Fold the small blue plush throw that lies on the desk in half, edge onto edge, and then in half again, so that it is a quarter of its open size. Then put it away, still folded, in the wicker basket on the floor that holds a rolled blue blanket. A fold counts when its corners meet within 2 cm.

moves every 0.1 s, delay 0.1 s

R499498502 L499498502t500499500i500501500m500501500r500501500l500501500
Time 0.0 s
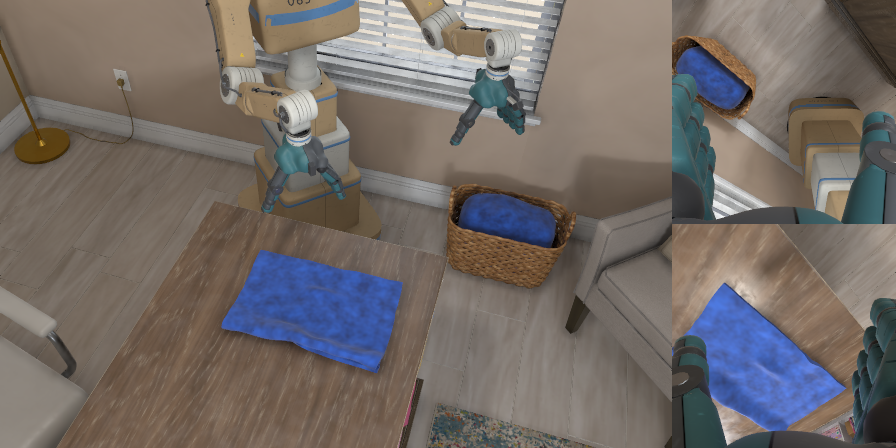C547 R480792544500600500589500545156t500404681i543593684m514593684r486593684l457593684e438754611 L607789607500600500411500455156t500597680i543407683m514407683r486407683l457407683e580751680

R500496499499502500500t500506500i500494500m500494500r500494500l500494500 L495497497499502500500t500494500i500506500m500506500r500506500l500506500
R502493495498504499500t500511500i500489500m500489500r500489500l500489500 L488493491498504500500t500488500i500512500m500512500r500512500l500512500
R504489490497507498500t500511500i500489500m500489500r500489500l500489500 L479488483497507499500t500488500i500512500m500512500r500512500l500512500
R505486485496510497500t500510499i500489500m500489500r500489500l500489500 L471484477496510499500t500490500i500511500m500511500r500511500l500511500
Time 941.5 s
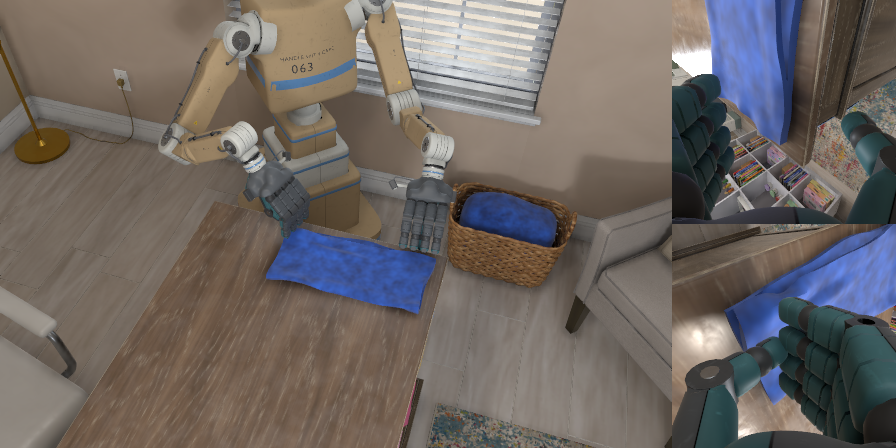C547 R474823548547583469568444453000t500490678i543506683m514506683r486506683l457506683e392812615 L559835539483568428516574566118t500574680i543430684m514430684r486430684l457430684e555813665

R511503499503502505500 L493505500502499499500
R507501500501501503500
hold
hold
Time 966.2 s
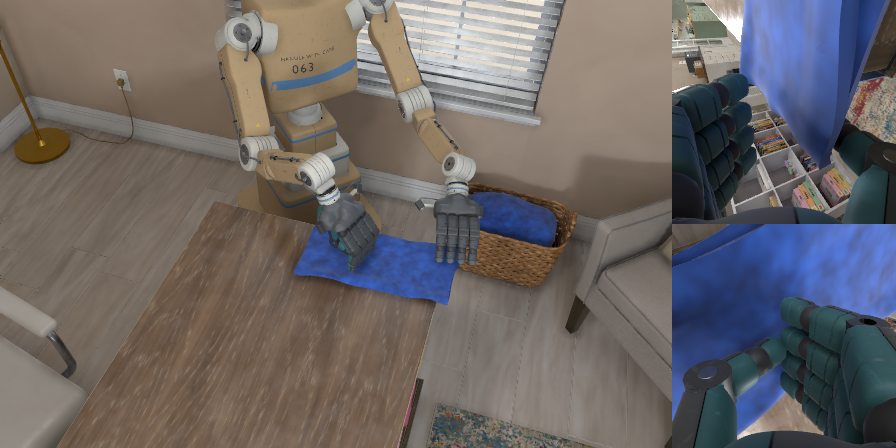C547 R517834528541586470570449449000t500488678i543507683m514507683r486507683l457507683e445812609 L582837528489544411506590543058t500545680i543461684m514461684r486461684l457461684e565811668

Rt500517492i500490497m500492497r500492497l500490497 L498490504496500500500t500502500i500513500m500513500r500513500l500513500
Rt500521490i500489496m500490496r500490496l500489496 L497491505496500500500t500496499i500502499m500502499r500502499l500502499
L498491505497500501500t500487498i500504499m500504499r500504499l500504499
L498491504497500501500t500476494i500506498m500506498r500506498l500506498
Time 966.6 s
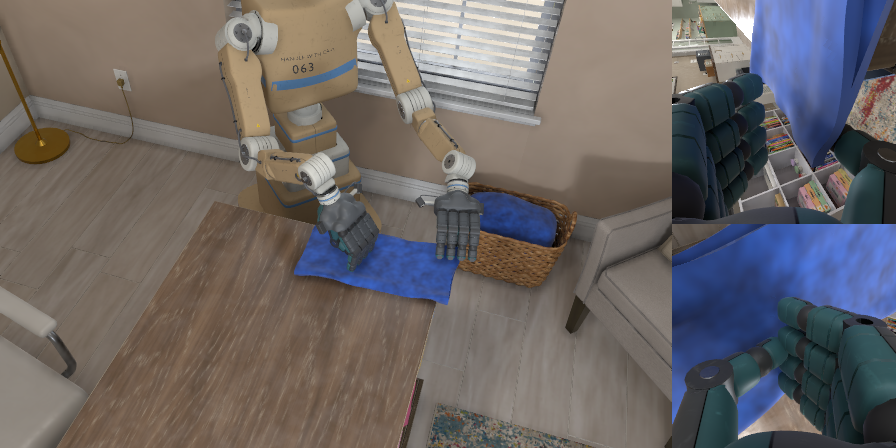C547 R517834528541586470570450449000t500491678i543504683m514505683r486505683l457504683e445812609 L582834530489539409505592539046t500540680i543469683m514469683r486469683l457469683e565814670

L497491504496500501500t500472492i500510498m500510498r500510498l500510498
Rt500516492i500494497m500494497r500494497l500494497 L497491505496499501500t500477493i500510498m500510498r500510498l500510498
Rt500511495i500496498m500497498r500497498l500496498 L498491504496497501500t500483495i500509498m500509498r500509498l500509498
Rt500505498i500498499m500500499r500500499l500498499 L498492503496496500500t500492498
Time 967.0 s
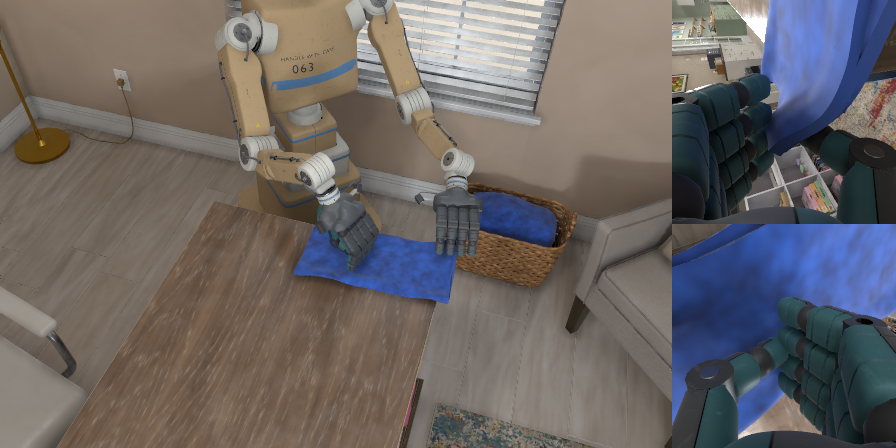C547 R517834529541586470570449449000t500491678i543505683m514505683r486505683l457505683e445812609 L582831531491534406504594534010t500515674i543479681m514479681r486479681l457479681e564817672

Rt500500501i500499500m500502500r500502500l500500499 L498494504497495500500t500514506i500494502m500494502r500494502l500494502
Rt500496501i500501500m500503500r500503500l500501500 L497493504497494500500t500517507
L497493503496493500500
Rt500498501i500498500m500501500r500501500l500498500 L496494503496493500500
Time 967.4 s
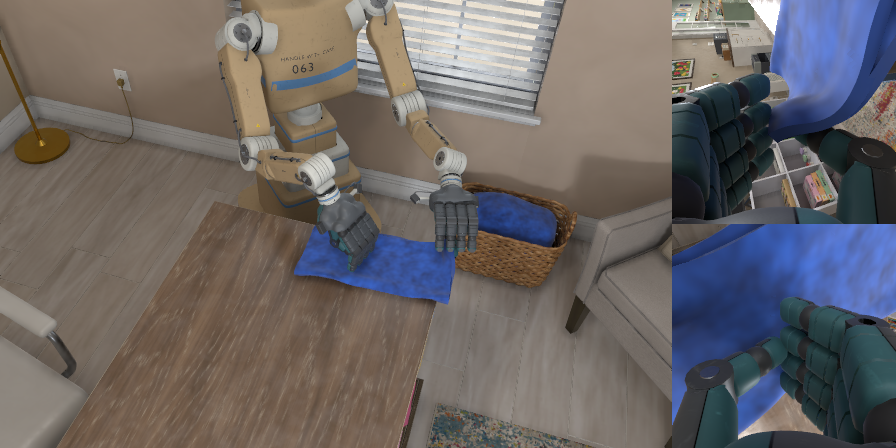C547 R517834529541586470570449449000t500489678i543507683m514507683r486507683l457507683e445811609 L581829531499529404501596529024t500525679i543475683m514475683r486475683l457475683e560821675

Rt500508497i500494499m500496499r500496499l500494499 L496495503496494500500
Rt500517492i500490497m500492497r500492497l500490497 L497496502496495500500
Rt500521490i500489496m500490496r500490496l500489496 L498496501497496500500
L499497502
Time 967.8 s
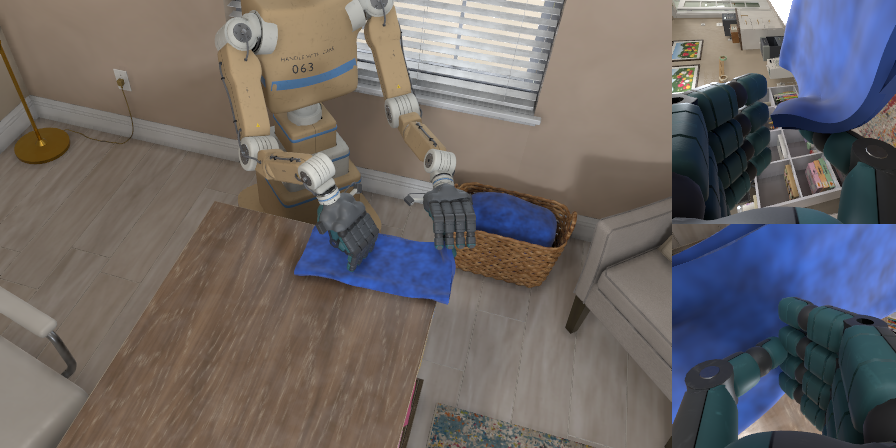C547 R517834528541586470570449449000t500491678i543505683m514505683r486505683l457505683e445811609 L580828532506524403499597524029t500529680i543474683m514474683r486474683l457474683e555824676

hold
L500498502
Rt500516492i500493497m500494497r500494497l500493497
Rt500511495i500496498m500497498r500497498l500496498
Rt500505498i500498499m500499499r500499499l500498499
Rt500500499i500500499m500502500r500502500l500500499 L502499501
Rt500496501i500501500m500503500r500503500l500501500 L504501501
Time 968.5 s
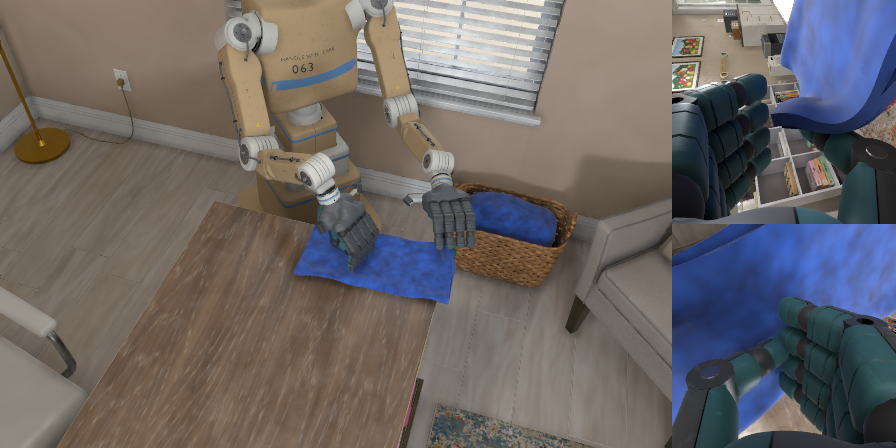C547 R517834528541586470570449449000t500491678i543506683m514506683r486506683l457506683e445811609 L580828532507524403498597524029t500529680i543474683m514474683r486474683l457474683e555824676

L504501501500501500500
L503501502
Rt500503499i500496499m500498499r500498499l500496499 L504500502500501500500
Rt500512495i500492498m500494498r500494498l500492498 L504501501500501499500
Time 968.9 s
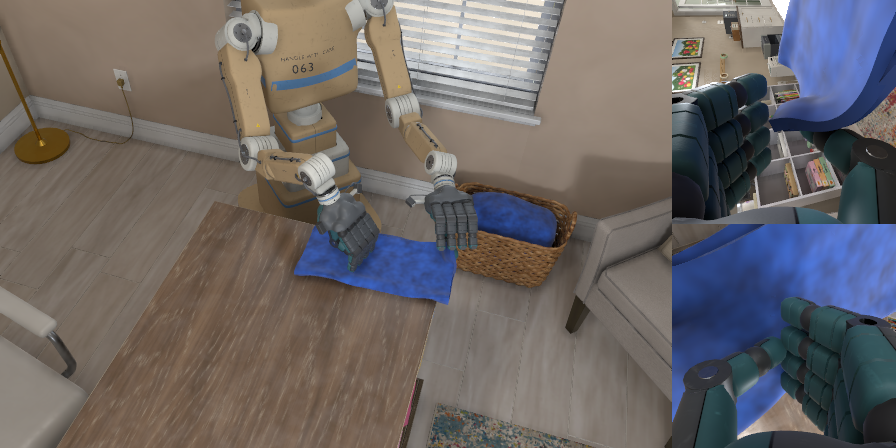C547 R517834528541586470570449449000t500488678i543508683m514508683r486508683l457508683e445811609 L582829531506524403499597524029t500529680i543474683m514474683r486474683l457474683e557823676

Rt500521490i500488496m500490496r500490496l500488496 L501500501500502494500
Rt500520490i500490496m500491496r500491496l500490496 L497499502501503489500
L495498502501503487500
Rm500492496r500492496 L496498502501503486500
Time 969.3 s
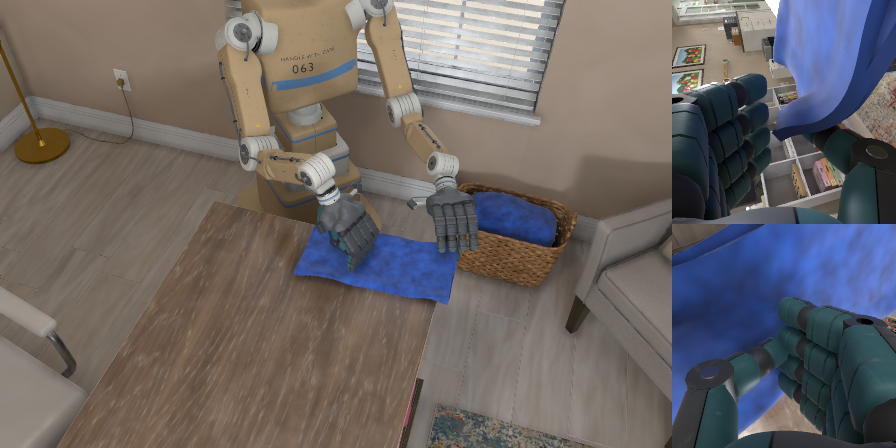C547 R517834528541586470570449449000t500491678i543505683m514505683r486505683l457505683e445811609 L582830531505525403510596525029t500529680i543474683m514474683r486474683l457474683e557823676

Ri500492496m500493496r500493496l500492496 L496499502501504486500
Rt500513493i500494497m500496497r500496497l500494497 L496499501501504487500
Rt500508496i500497498m500499498r500499498l500497498 L496499501500503488500
Rt500502499i500499500m500501500r500501500l500499500 L496498502500503487500
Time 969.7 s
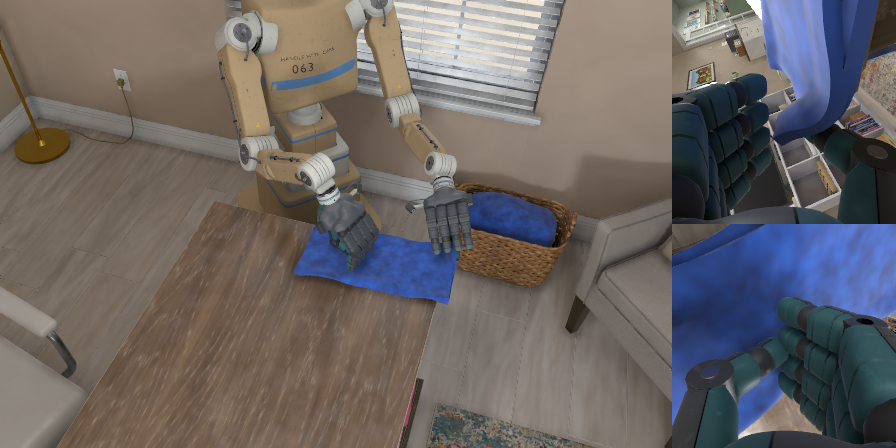C547 R517834528541586470570449449000t500491678i543505682m514505682r486505682l457505682e445811609 L581830531505525403532592525029t500529680i543474683m514474683r486474683l457474683e556824676

Rt500497501i500500501m500503501r500503501l500500501 L496498502501503487500
Rt500496502i500500501m500503501r500503501l500500501 L497498501501503488500
L498498501500502493500
Rt500498501i500498500m500501500r500501500l500498500 L499498502500501498500
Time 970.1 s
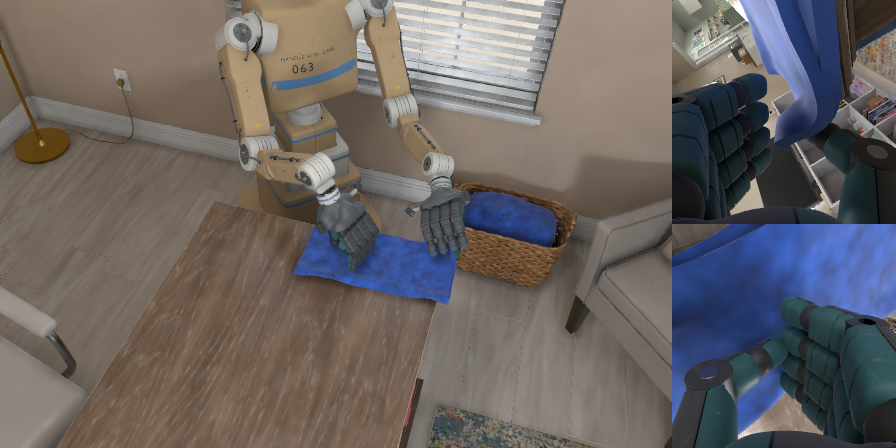C547 R517834528541586470570449449000t500489678i543507683m514507683r486507683l457507683e445811609 L579831531506524403549584524029t500529680i543474683m514474683r486474683l457474683e555824676

Rt500508496i500494498m500496498r500496498l500494498
Rt500517491i500490496m500492496r500492496l500490496
Rt500520490i500489496m500490496r500490496l500489496
Rt500519490
hold
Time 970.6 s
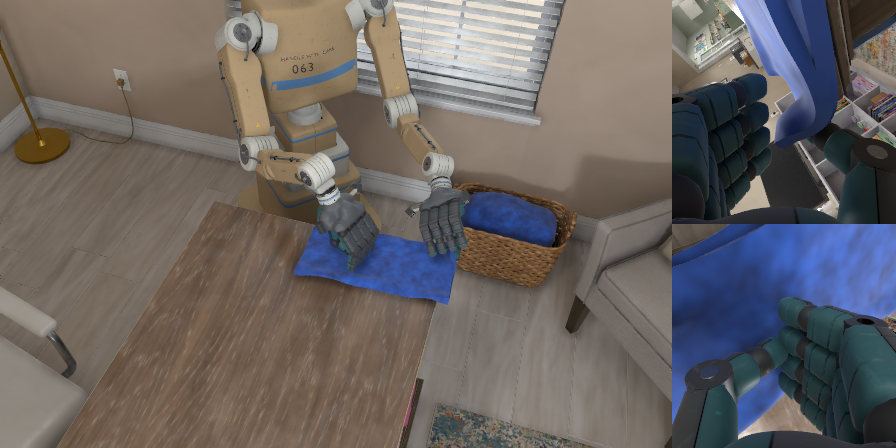C547 R517834528541586470570449449000t500491678i543505683m514505683r486505683l457505683e445811609 L579831531505524403549584524029t500529680i543474683m514474683r486474683l457474683e555824676

Ri500491496m500492496r500492496
Rt500516493i500494497m500495497r500495497l500494497
Rt500511495i500496498m500497498r500497498l500496498
Rt500505498i500498499m500500499r500500499l500498499
Rt500499500i500499500m500502500r500502500l500500499
Rt500496501i500501500m500503500r500503500l500501500 L501499501500500501500
L501501501501499503500
L500502501501499505500
Rt500503499i500496499m500498499r500498499l500496499 L499502502500499505500
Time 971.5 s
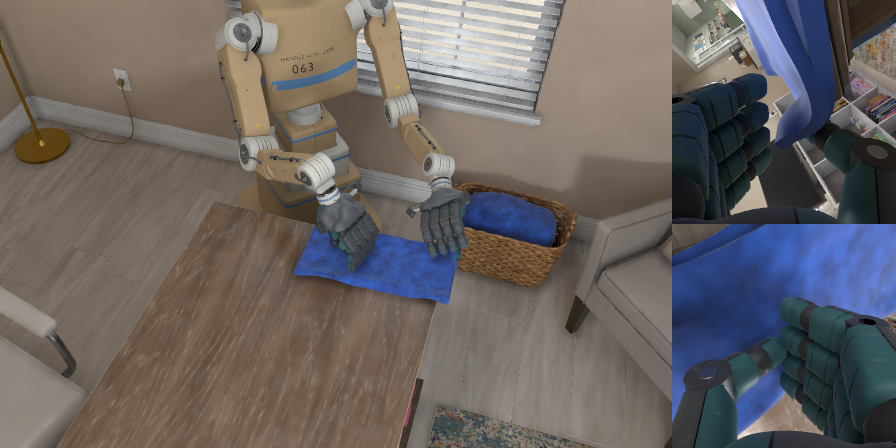C547 R517834528541586470570449449000t500488678i543507683m514507683r486507683l457507683e445811609 L580832531505525403547585525029t500529680i543474683m514474683r486474683l457474683e555824676

Rt500513495i500492498m500494498r500494498l500492498 L501501502500499504500
Rt500521490i500489496m500490496r500490496l500489496 L500502501501499504500
Ri500490496l500490496 L500502501501499505500
Rm500492496r500492496 L500502501501498505500
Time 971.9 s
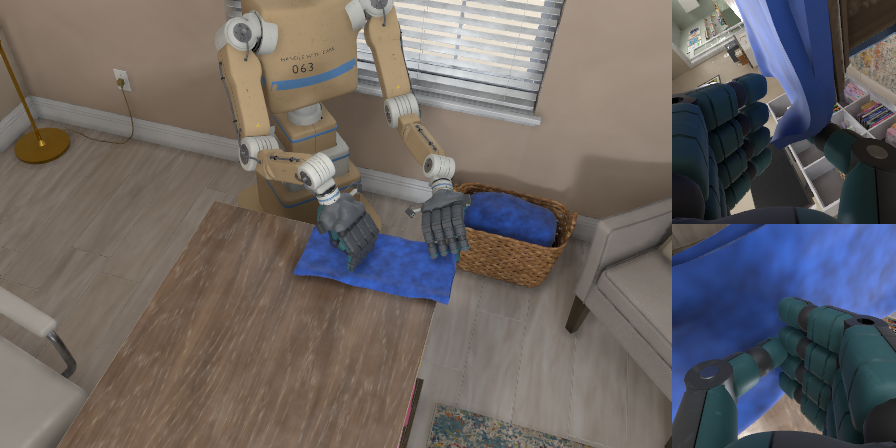C547 R517834528541586470570449449000t500491678i543505683m514505683r486505683l457505683e445811609 L580833531505527404540588526029t500529680i543474683m514474683r486474683l457474683e555823675

L500501501501499503500
Ri500492496m500493496r500493496l500492496
Rt500513494i500494498m500496498r500496498l500494498 L500498502
Rt500508497i500497499m500498499r500498499l500497499
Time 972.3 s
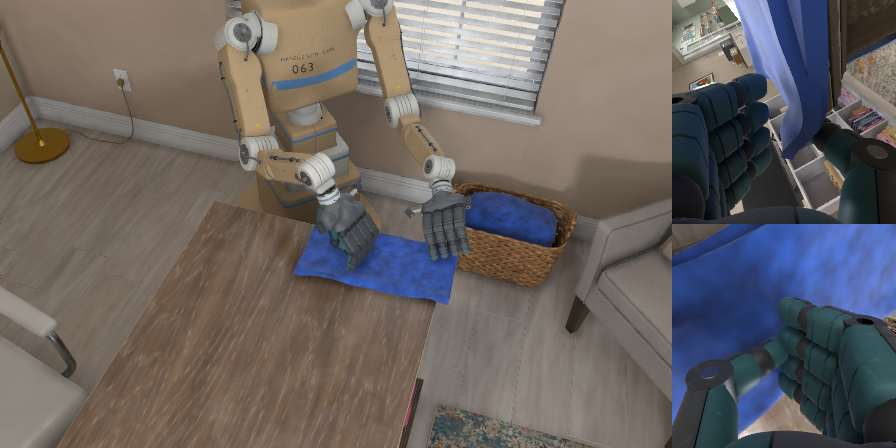C547 R517834528541586470570449449000t500491678i543505682m514505682r486505682l457505682e445811609 L580834531505528404537589528029t500529680i543474683m514474683r486474683l457474683e556823675

Rt500502499i500499500m500501500r500501500l500499500
Rt500497501i500501500m500503500r500503500l500501500 Lt500501501
Rt500496501m500503500r500503500 Lt500497501i500503501m500503501r500503501l500503501
L499498503t500496500i500504500m500504500r500504500l500504500
Rt500504498i500495499m500498499r500498499l500495499 L499498504t500495500i500504500m500504500r500504500l500504500
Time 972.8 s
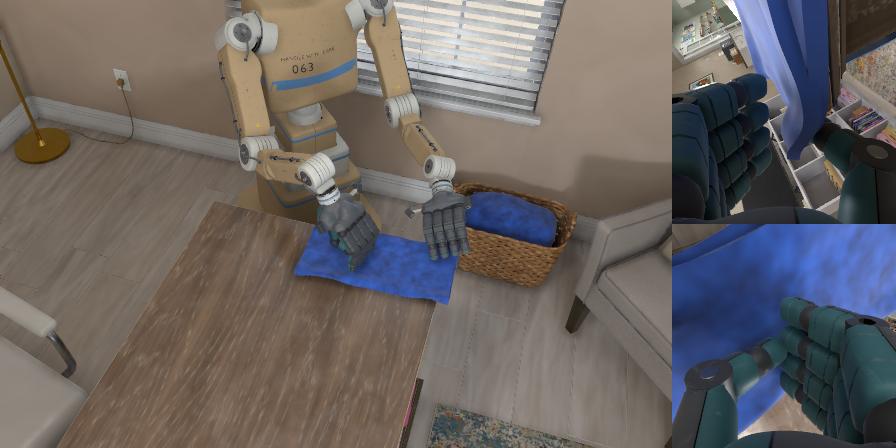C547 R517834528541586470570449449000t500489678i543507683m514507683r486507683l457507683e445811609 L580834531505528404537589528028t500529681i543475683m514475683r486475683l457475683e556823675

Rt500514493i500491497m500493497r500493497l500491497 L499499504t500494500i500505500m500505500r500505500l500505500
Rt500521489i500489496m500490496r500490496l500489496 L499499503i500505500m500505500r500505500l500505500
Rt500520490 L499499503t500495500
L498499504t500494500i500505500m500505500r500505500l500505500
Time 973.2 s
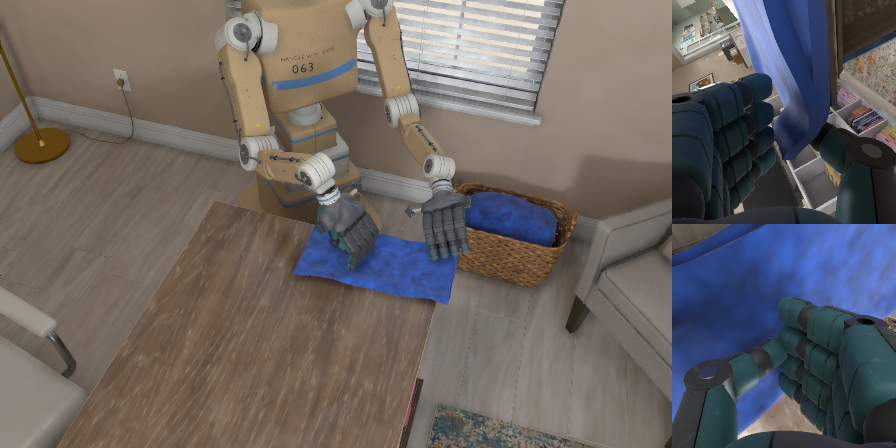C547 R517834528541586470570449449000t500491677i543504682m514504682r486504682l457504682e445811609 L580835532505528404537589528017t500524681i543480683m514480683r486480683l457480683e555824676

L498499504t500494500i500505500m500505500r500505500l500505500
Rt500517492i500493497m500494497r500494497l500493497 L498498504t500494500i500505500m500505500r500505500l500505500
Rt500512495i500495498m500497498r500497498l500495498 Lt500494500i500505500m500505500r500505500l500505500
Rt500507497i500497499m500499499r500499499l500497499 L498498503t500494500i500505500m500505500r500505500l500505500
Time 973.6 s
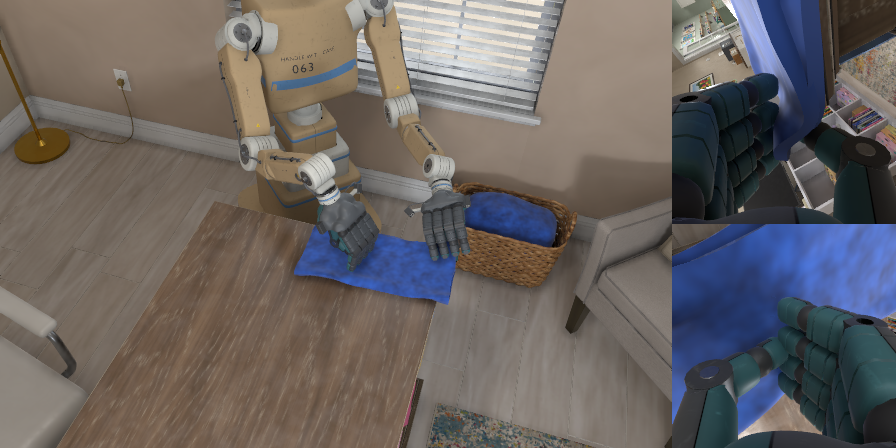C547 R517834529541586470570449449000t500491677i543505682m514505682r486505682l457505682e445811609 L580835533505528404537589528007t500518681i543486683m514486683r486486683l457486683e555825677

Rt500502499i500499500m500502500r500502500l500499500 Lt500494500i500505500m500505500r500505500l500505500
Rt500496502i500501501m500504501r500504501l500501501 Lt500498499i500505500m500505500r500505500l500505500
Li500506500m500501500r500506500l500506500
Rt500497501 Li500507499m500500499r500507499l500507499
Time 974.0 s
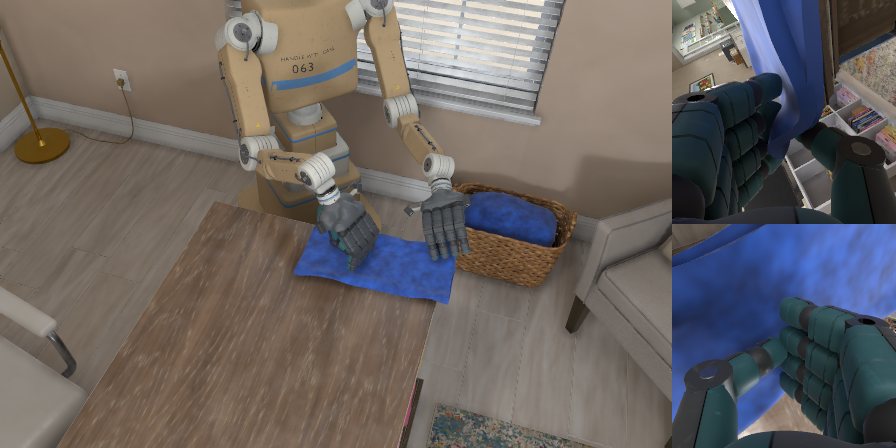C547 R517834529541586470570449449000t500489678i543507683m514507683r486507683l457507683e445811609 L580835533505528404537589528003t500518682i543489685m514489685r486489685l457489685e555825677

Rt500505498i500495499m500498499r500498499l500495499 Li500508499r500508499l500508499
Rt500514493i500491497m500493497r500493497l500491497 L499500501t500489496i500505498m500505498r500505498l500505498
Rt500521489i500489495m500490495r500490495l500489495 Lt500480491i500508496m500508496r500508496l500508496
Ri500490496m500491496r500491496l500490496 Lt500472486i500512494m500512494r500512494l500512494
R500495502 Lt500472486
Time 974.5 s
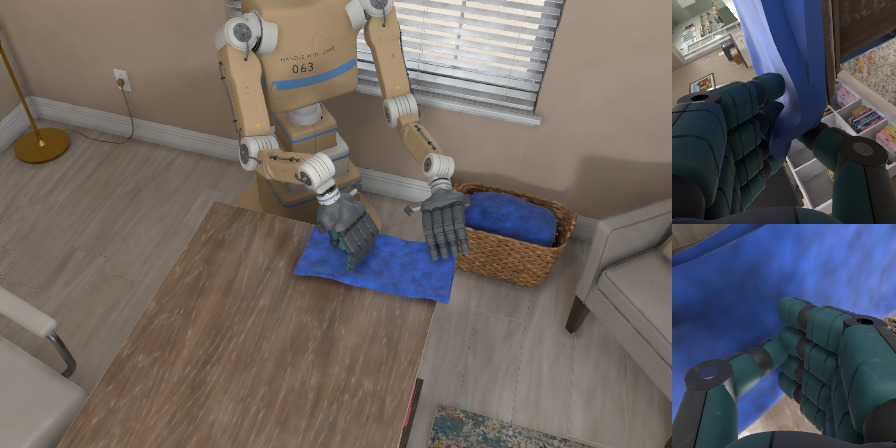C547 R517834529541586470570449449000t500491677i543504682m514505682r486505682l457504682e445811609 L580835533505528404537589528001t500518681i543491684m514491684r486491684l457491684e555825677

R498488502
R496482502t500517492i500493497m500494497r500494497l500493497
R495481503t500512495i500495498m500497498r500497498l500495498
R494482505t500507497i500497499m500499499r500499499l500497499 L500498501500500500500
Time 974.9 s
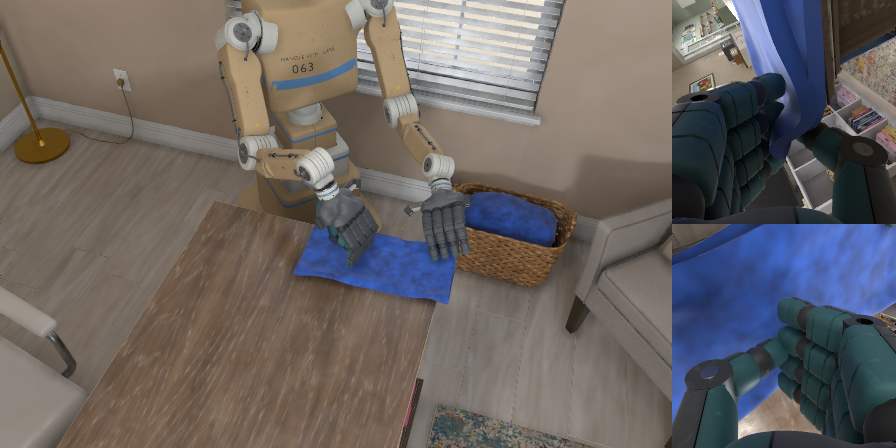C547 R516829529541586470570449449000t500491678i543505683m514505683r486505683l457505683e444810607 L580835533505528404537589528001t500518681i543491684m514491684r486491684l457491684e555825677

R492483507500499499500t500502500i500499500m500502500r500502500l500499500 L502494498500501497500
R490485509t500496501i500501500m500504500r500504500l500501500 L504490496499501495500
R489489512499499499500m500503500r500503500 L505486495499501494500t500476489i500510496m500510496r500510496l500510496
R489492514499499499500m500503500r500503500 L505487496500502493500t500481492i500508497m500508497r500508497l500508497
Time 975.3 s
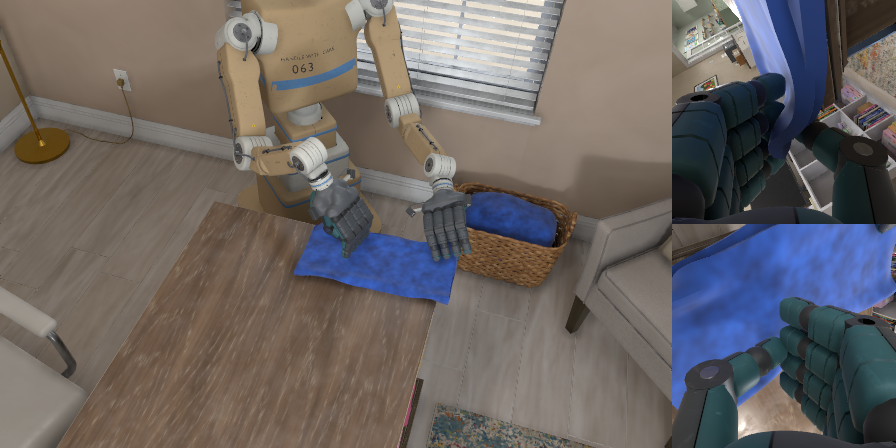C547 R512823533542585470570448451000t500489678i543507683m514507683r486507683l457507683e440810607 L581832531505527404542587526001t500518681i543491684m514491684r486491684l457491684e556823675

R488494514499499499500i500499500l500499500 L505487495500502493500t500485495i500506498m500506498r500506498l500506498
R488495514499499498500t500501500i500498500m500501500r500501500l500498500 L505488495500502494500t500485494
R488495514499499498500t500511495i500494498m500496498r500496498l500494498 L504488495500502494500
R488495514t500519491i500491497m500492497r500492497l500491497 L503487495500501493500
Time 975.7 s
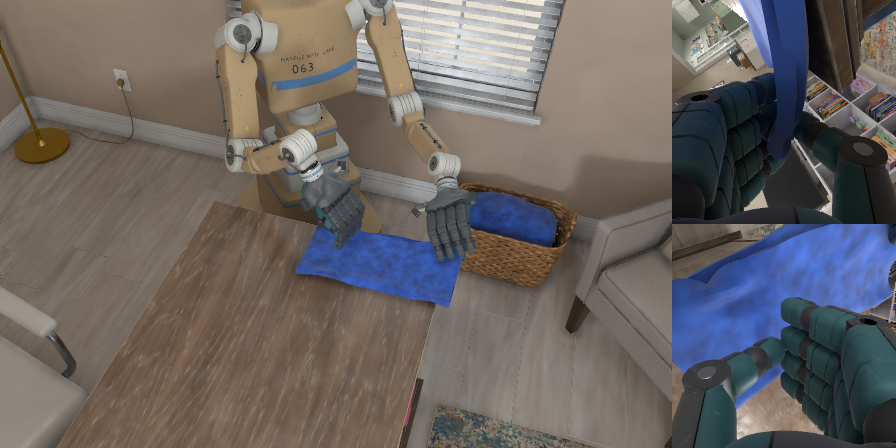C547 R507821538545583468569445453000t500488678i543507683m514507683r486507683l457507683e433815609 L583828528505526404552582525002t500518681i543491684m514491684r486491684l457491684e559819672

R489495514500499499500t500519490i500490496m500492496r500492496l500490496 L503487495500501493500
R491495512499499499500t500512494i500494498m500496498r500496498l500494498 L502487495500502493500
R495497507500499499500t500507497i500497499m500499499r500499499l500497499 L502488495500502493500
Rt500501500i500499500m500501500r500501500l500499500 L502488494499502493500
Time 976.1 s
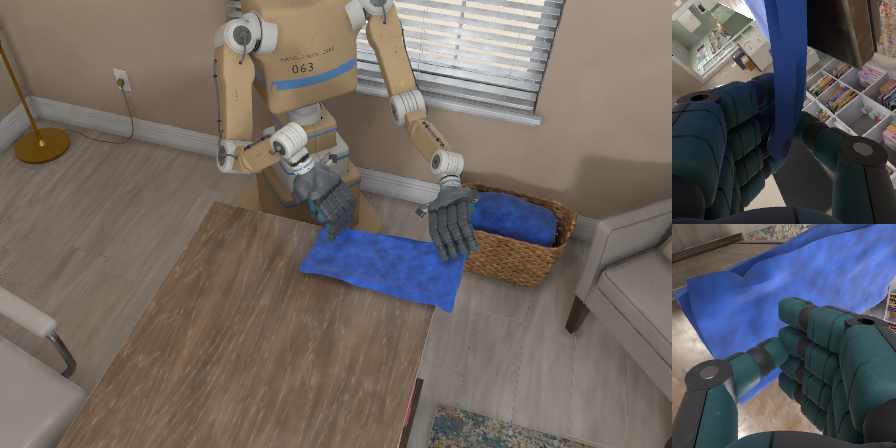C547 R503820543547582468568443454000t500491677i543505682m514506682r486506682l457505682e428817610 L584823524505526404561576523002t500518681i543491684m514491684r486491684l457491684e560815669

Rt500496502i500501501m500503501r500503501l500501501 L502488494500502493500
Rm500503501r500503501 L502488494500502494500
L502487495500502493500
Ri500499500l500499500 L502488495500502493500
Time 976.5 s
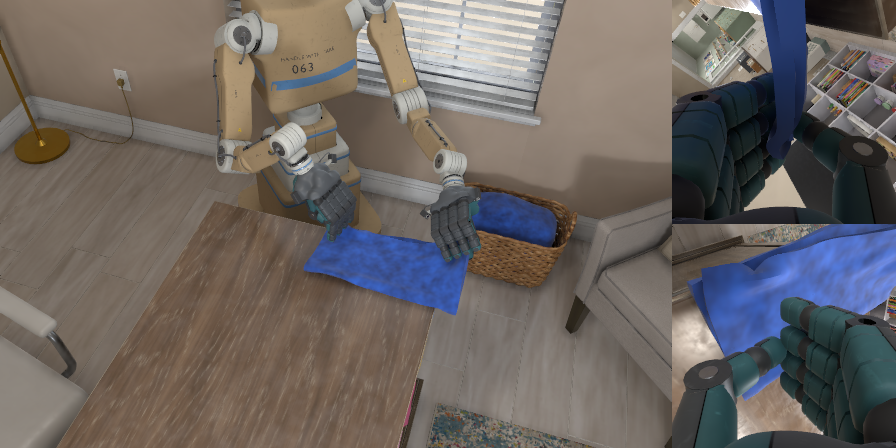C547 R503820543547583469568444454000t500488679i543507683m514507683r486507683l457507683e427816610 L585819521505525403569569521001t500518681i543491684m514491684r486491684l457491684e561810666

R500498501 L501487495500502493500
Rt500506498i500496499m500499499r500499499l500496499 L501488495500502493500
Rt500514493i500492497m500495497r500495497l500492497 L501488495500503493500
Rt500520489i500490496m500492496r500492496l500490496 L501489497500502495500
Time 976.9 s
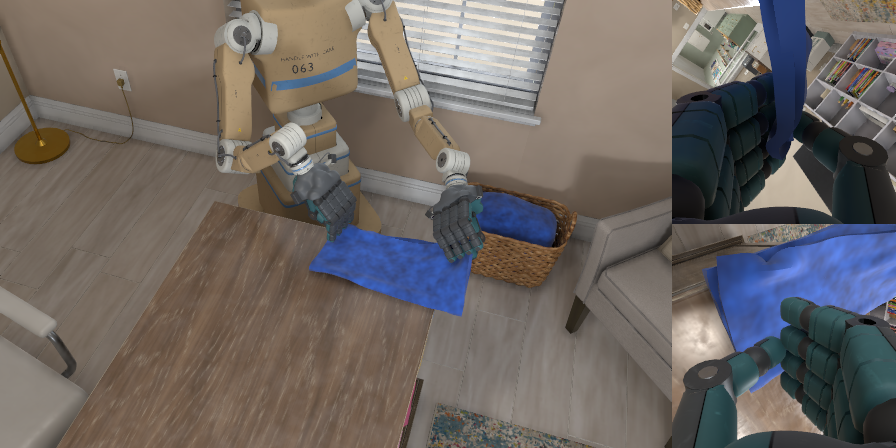C547 R503820543547583469568444454000t500490678i543506683m514506683r486506683l457506683e427816610 L586815517504525403577561518001t500518681i543491684m514491684r486491684l457491684e562805662

Rt500515492i500492497m500494497r500494497l500492497 L500492500
Rt500509495i500495498m500497498r500497498l500495498 L499496502500500499500
Rt500503498i500497499m500500499r500500499l500497499
Rt500498501i500499500m500503501r500503501l500499500
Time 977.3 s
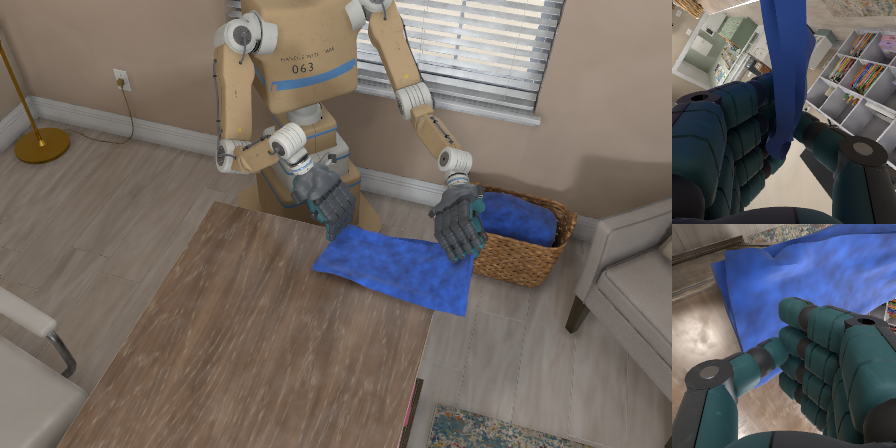C547 R503820543547583469568444454000t500490677i543506683m514506683r486506683l457506683e427816610 L586813516504525403579559518001t500518681i543491684m514491684r486491684l457491684e563803661

Rt500496502i500500501m500504501r500504501l500500501
R500498503499500500500i500500501l500500501
R498498510498500498500t500492502i500505501m500508501r500508501l500505501
R495499517497500496500t500484502i500514501m500516501r500516501l500514501
R493499520497500495500t500480501i500513499m500516499r500516499l500513499
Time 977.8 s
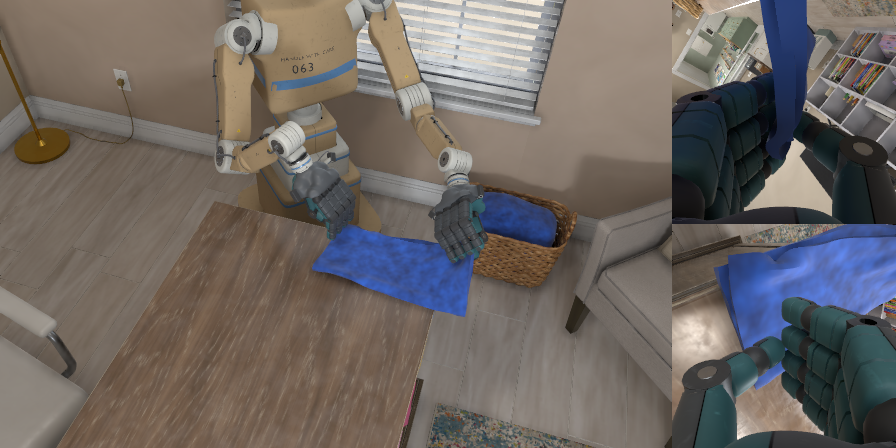C547 R502820546549580466567440455003t500484679i543512684m514512684r486512684l457512684e424819612 L586814516504525403578559518001t500518681i543491684m514491684r486491684l457491684e562803661

R494499521497499495500t500483501i500514500m500516500r500516500l500514500
R495500521497499495500t500489500i500510500m500512500r500512500l500510500
R495500520497499495500m500508500r500508500
R495500520497499495500t500498500i500503500m500504500r500504500l500503500
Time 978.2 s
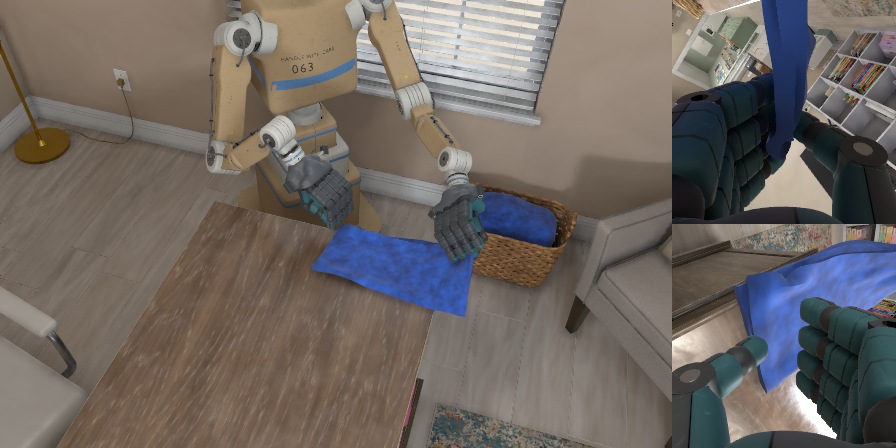C547 R499820555556574463562433459034t500468680i543528684m514528684r486528684l457528684e416825619 L586813516504524403578559518001t500518681i543491684m514491684r486491684l457491684e563803661

R495500520497499495500
R494500521497500495500
R495500521497500494500
R498502520496499493500t500501500m500499500r500499500
